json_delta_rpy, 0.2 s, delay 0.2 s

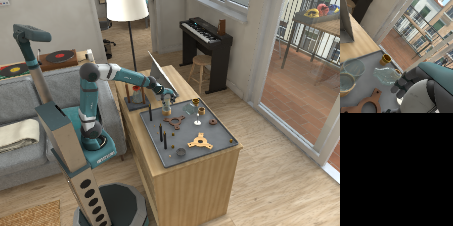R 569 -77 186, 5 -1 -100, 98 -18 5, 34, tips 16 22 125, 21 72 126, 4 72 125. Base. Camera -251 -1056 1094, 51 60 -62, 74 -67 -4

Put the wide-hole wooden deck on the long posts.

{"arm": {"position": {"x": 0.5, "y": -1.0, "z": -39.8}, "rotation": {"roll": 0.3, "pitch": -0.3, "yaw": -0.5}}}
